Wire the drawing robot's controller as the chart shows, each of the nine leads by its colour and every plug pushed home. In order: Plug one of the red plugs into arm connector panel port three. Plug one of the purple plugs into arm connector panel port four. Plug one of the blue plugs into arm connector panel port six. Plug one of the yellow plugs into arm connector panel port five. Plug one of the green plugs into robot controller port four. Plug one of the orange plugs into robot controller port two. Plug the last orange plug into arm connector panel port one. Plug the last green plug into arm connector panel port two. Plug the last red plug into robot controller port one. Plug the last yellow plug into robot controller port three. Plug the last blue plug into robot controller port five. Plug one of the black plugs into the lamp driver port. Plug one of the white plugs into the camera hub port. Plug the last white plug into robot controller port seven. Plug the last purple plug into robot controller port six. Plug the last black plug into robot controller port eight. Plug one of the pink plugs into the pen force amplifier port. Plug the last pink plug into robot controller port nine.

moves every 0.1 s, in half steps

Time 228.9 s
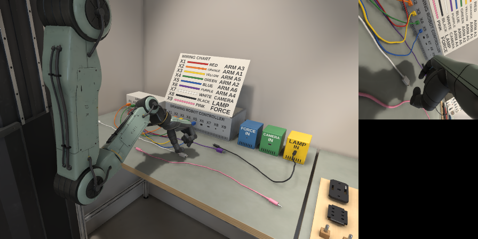C520 R513611459544586476557493582016t522532629i523581630m508553590r486549579e439591373

hold
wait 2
R496508504t500501500i500499500
R491518509500498500500t500503499i500497499m500500499r500500499
R489528513t500501500i500499500m499500500r500500501
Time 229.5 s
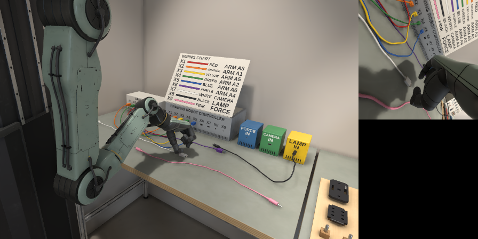C520 R512613461544586476557493582014t522533628i523580630m508553589r486549579e439591373

R489532513500498500500t500501500i500499500r500499500
R491530509m500500501r500500501
R496526504
R499520502t500499500
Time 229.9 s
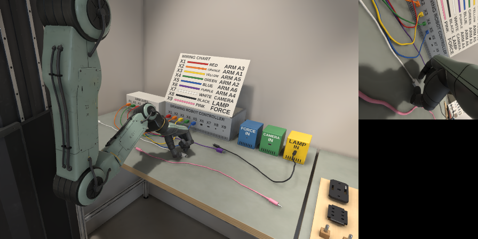C520 R510620463545586477556493583013t522534628i523579630m508553590r486548580e439591372

R499514497
R499506497
hold
Rt501500501i500499500
Rt501503501i501495500
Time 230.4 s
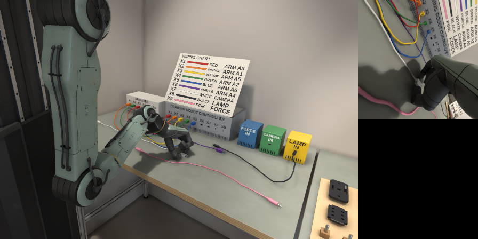C520 R510621463545586477556493583012t521535628i523579630m508553590r486549580e439591371

hold
R502504501t501503501i501495500
Ri500495501
Rt501502501
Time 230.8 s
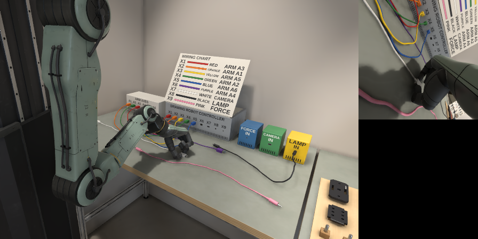C520 R510621463545586477556493583006t522538628i524573631m508553590r486549580e439591371

Rt501502500i501495500
Rt501503500i501495500
Rt501501499i501497498m500500499r500500499
Rt501508496i501491495m500500496r500500497
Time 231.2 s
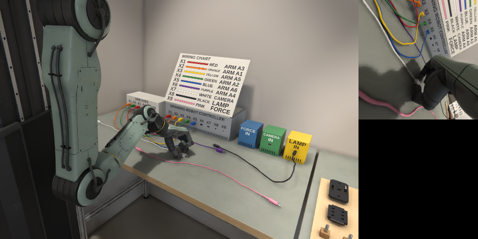C520 R510621463545586477556493582004t522539628i524571630m508553589r486549580e439591371

Rt502514493i503485492r500500496
Rt503516493i503484492m500500496r500500496
Rt503517492i503483491m500500496r500500497
Rm500500496r500500497
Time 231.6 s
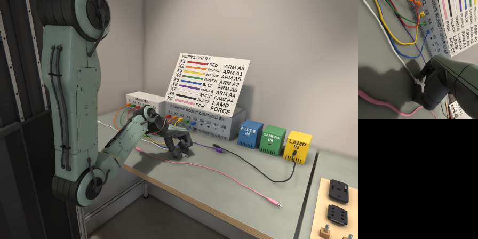C520 R510621463545586477556493582003t522539628i524570630m508553583r486549575e439591371

Ri503483491m500500496r500500497
Rm500500496r500501497
Rm500500496r500501497
hold
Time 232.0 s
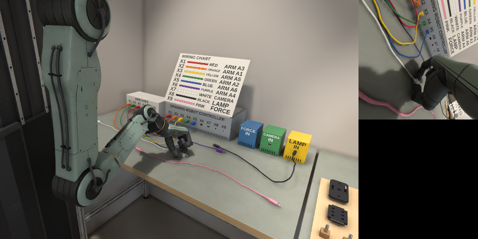C520 R510621463545586477556492582002t523540628i529569630m508553578r486550571e439591371

Rm500501497r500501497
hold
hold
R498494499r500501499
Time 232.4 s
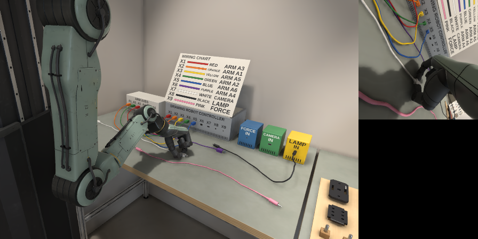C520 R510620463545587477556493582003t523540628i530569630m508554576r486551568e439591371

R499476497
R507450495i498485491r500501499
R515434487t502512494i497489494m500501499r500501499
R531432473t502509496i496491496
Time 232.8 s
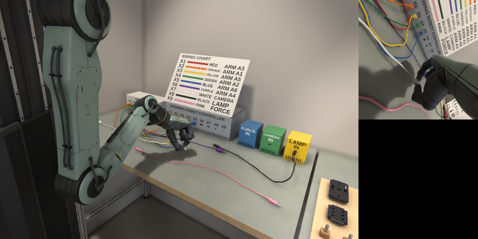C520 R513609461545586477556493583003t522540628i527570631m508554575r486552567e439591374

R552440459m500500499
R564456447t503512495i501490495
R569474441t502514493i502488493
R572482440t502516492i503487492m500500501
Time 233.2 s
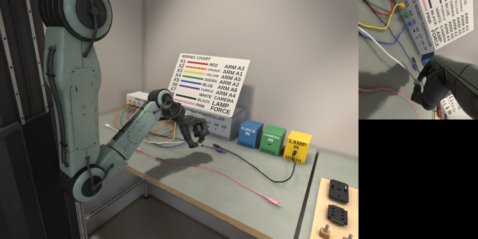C520 R527601448544587477556493583004t523539629i524570631m508554575r486552567e438591377

R575482439t502517491i503485491
R575482439t502518491i503484491
R576484437t502518490
R579484434
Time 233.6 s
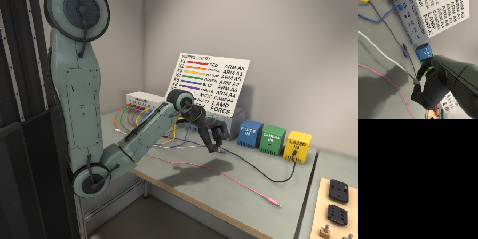C520 R544597434544587477556493583003t523540628i529569631m508554576r486552567e441592382

R584482430
R587480427
R591480424500498500500i498484490
R593480423500496500500
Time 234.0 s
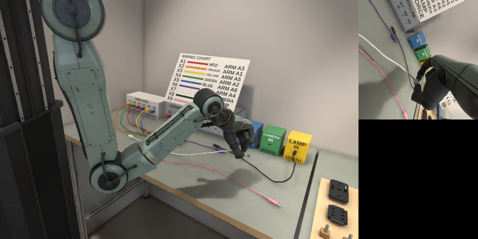C520 R564593418544587478555493584003t523540628i526570631m508554576r486552567e454591386

R593480423498492499500
R592480423498484499500
R592480423500476500500
R594478422500470500500
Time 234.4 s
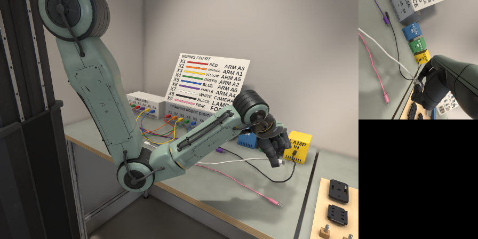C520 R585588401547587485541493591004t523539629i524570631m508554576r486552567e475587384

R592478423499466497500
R587480427501466498500
R579482434500468500500
R570486443500470500500
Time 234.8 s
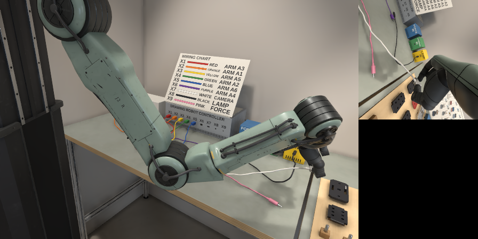C520 R604584386550587498516493598004t523539629i524570631m508554576r486552567e498576373

R563490453500472500500
R546498478498470499500
R524510510498466499500
R496526545500464500500
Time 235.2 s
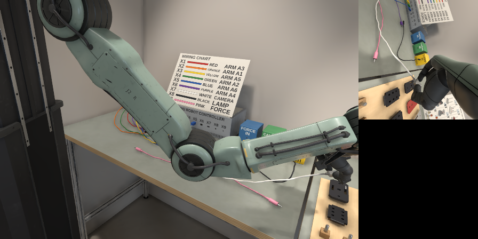C520 R612585384549587511491493599004t523539629i524570631m508554576r486552567e512564367

R472538575500466500500
R459544593500466500500
R456546599500466500500t502516492i503486492
R456548599500466500500t502518491i503484491
